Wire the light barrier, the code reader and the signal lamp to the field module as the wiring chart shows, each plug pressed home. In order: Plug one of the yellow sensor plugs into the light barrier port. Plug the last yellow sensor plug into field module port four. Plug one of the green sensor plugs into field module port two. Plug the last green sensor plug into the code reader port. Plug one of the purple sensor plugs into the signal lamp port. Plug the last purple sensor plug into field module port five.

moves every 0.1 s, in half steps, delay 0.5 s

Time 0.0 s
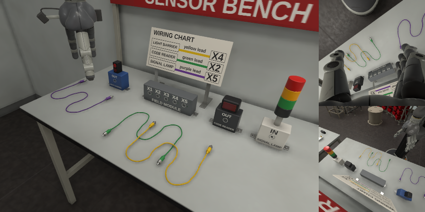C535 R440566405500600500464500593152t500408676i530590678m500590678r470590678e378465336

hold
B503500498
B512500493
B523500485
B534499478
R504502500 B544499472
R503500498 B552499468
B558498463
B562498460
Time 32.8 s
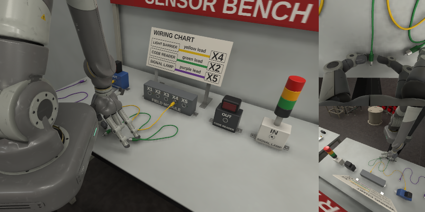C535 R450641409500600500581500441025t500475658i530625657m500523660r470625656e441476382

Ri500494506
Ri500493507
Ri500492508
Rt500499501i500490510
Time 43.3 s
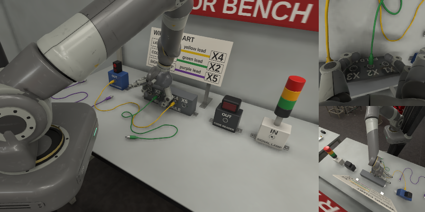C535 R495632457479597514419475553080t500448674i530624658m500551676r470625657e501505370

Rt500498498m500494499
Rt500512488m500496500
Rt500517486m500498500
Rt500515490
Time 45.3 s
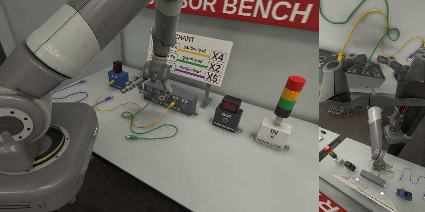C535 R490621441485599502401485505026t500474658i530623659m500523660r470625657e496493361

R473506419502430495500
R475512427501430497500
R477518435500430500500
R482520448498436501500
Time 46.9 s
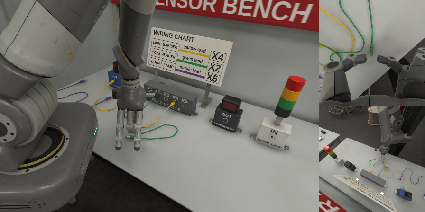C535 R475627400500600500495500400026t500474658i530623659m500523660r470625657e489481339

R500538500
R500546500
R499542498
R502532499499500498500
R502528499
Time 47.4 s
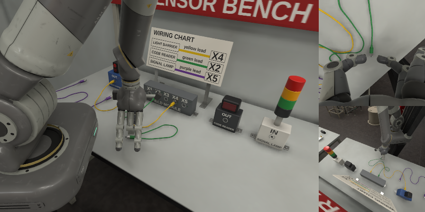C535 R476629399500600500495500400026t500474658i530623659m500523660r470625657e490481339

R500528500500500500500
R500522500
R500516500
hold
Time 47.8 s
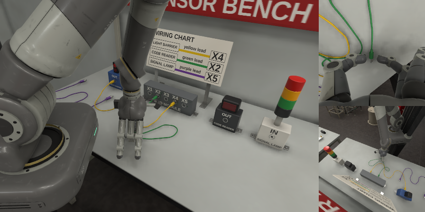C535 R476639399500600500495500400026t500474658i530623659m500523660r470625657e495487348

R499504498
hold
hold
hold
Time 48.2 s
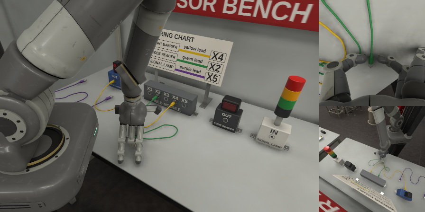C535 R476643400500600500495500400025t500474658i530623659m500523660r470625657e497491351

Rt500504500i500502498m500495500
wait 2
Rt500499500m500495500
hold
Rm500496500
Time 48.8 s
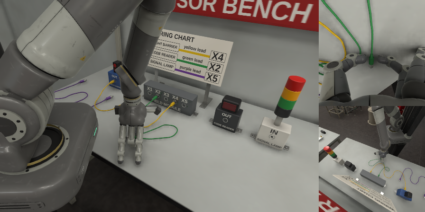C535 R476643400500600500495500400024t500475658i530623659m500523660r470625657e497491351

Rm500496501
Rm500496501
Rm500496501
Rm500495501
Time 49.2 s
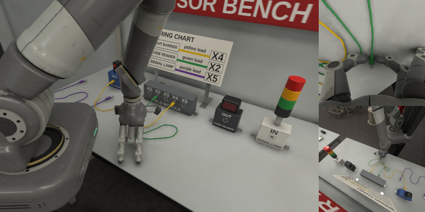C535 R476644400500600500495500400017t500476657i530622659m500517660r470625657e497491351

hold
Rt500502501m500499500
Rt500508498i500501499m500492495r500496503
Rt500514495i500497502m500484490r500493506
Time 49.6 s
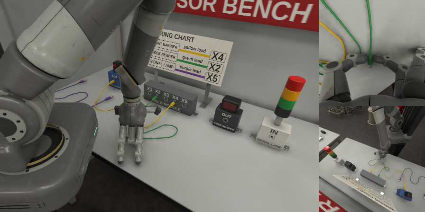C535 R476644399500600500495500400013t500475657i530622659m500512660r470625657e497491351

Rt500517492i500493505m500478485r500493506
Ri500491507m500479486r500492506
R500500500t500516492i500491507r500492506
R501492502i500492506m500479487r500492506
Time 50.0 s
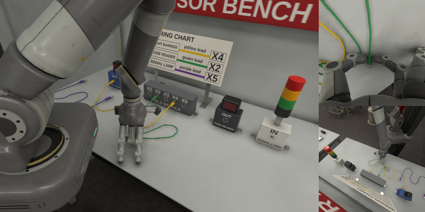C535 R476644399500600500495500400010t500476658i530622660m500510660r470624657e497491351

R502478503503502501500t500516492i500493505r500492505
R505462504503508501500i500495503r500492505
R515450503502522499500m500478486r500492505
R528442500500538500500r500492505
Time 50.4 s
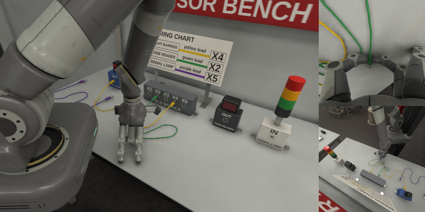C535 R476643399500600499495499400007t500478658i530616664m500508659r470617663e497491352

R544442496501552502500i500504497r500492505
R564444491501560502500r500491504
R582450491500564500500
R599462492500566500500
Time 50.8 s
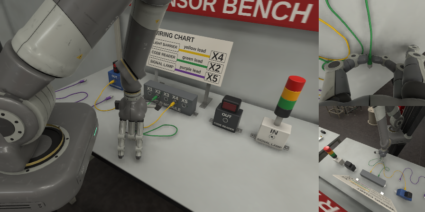C535 R477637400500600499490499401006t500479658i530605672m500509659r470608669e495487348

R609474494501566502500r500498501
R616484494500564500500
R617492496499562498500
R616500499501560497500
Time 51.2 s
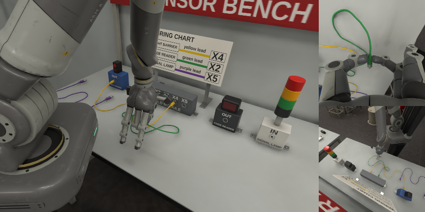C535 R491623398500600500445500416006t500479658i530602674m500509659r470597675e487479334

R617508500501560497500
R617514503500562496500
R612522508500564496500
R604530513500564496500
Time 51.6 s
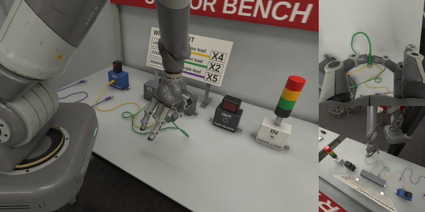C535 R512619397500600500415500447006t500479658i530602674m500509659r470595676e489480330

R591534515499562494500
R572534517499556494500
R550530520499548494500
R533526518500538496500
